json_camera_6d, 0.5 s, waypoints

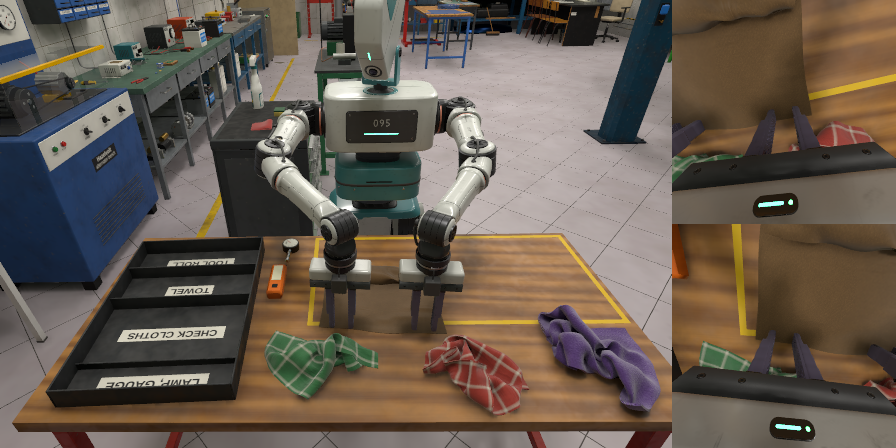R 13 226 959, 2 85 53, 100 3 -9, 32. L 201 227 941, 2 85 53, 99 4 -9, 32. Base. Camera 1535, -2 -85 -53
{"right": {"position": [0.013, 0.226, 0.959], "rotation": [0.095, -0.529, 0.843, 0.995, 0.032, -0.092], "gripper": 0.032}, "left": {"position": [0.201, 0.227, 0.941], "rotation": [0.099, -0.531, 0.841, 0.995, 0.036, -0.094], "gripper": 0.032}, "base": [0.000, 0.000, 0.000]}

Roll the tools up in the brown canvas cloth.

{"right": {"position": [0.013, 0.229, 0.961], "rotation": [0.096, -0.528, 0.844, 0.995, 0.032, -0.093], "gripper": 0.032}, "left": {"position": [0.200, 0.233, 0.943], "rotation": [0.097, -0.530, 0.842, 0.995, 0.035, -0.093], "gripper": 0.032}, "base": [0.000, 0.000, 0.000]}
